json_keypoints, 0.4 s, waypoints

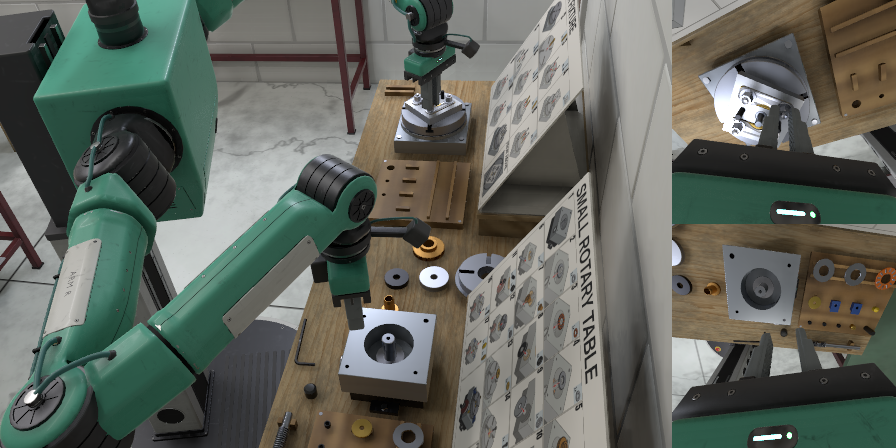R 377 -421 204, 0 0 -100, 3 -100 0, 30. L 570 213 107, 0 0 -100, -73 -68 0, 13. Base. Camera 410 -1024 906, -5 74 -67, 99 -4 -12
{"right": {"points": [377.0, -421.2, 323.6, 376.1, -396.4, 203.6, 377.6, -446.0, 203.6]}, "left": {"points": [570.3, 212.8, 227.0, 557.7, 201.9, 107.0, 581.7, 224.2, 106.9]}, "base": [0.0, 0.0, 0.000]}

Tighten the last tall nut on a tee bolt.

{"right": {"points": [377.3, -421.2, 323.4, 376.4, -396.1, 203.4, 377.9, -446.3, 203.4]}, "left": {"points": [570.8, 213.3, 225.6, 562.3, 207.0, 105.7, 578.4, 219.2, 105.6]}, "base": [0.2, -0.1, 0.000]}
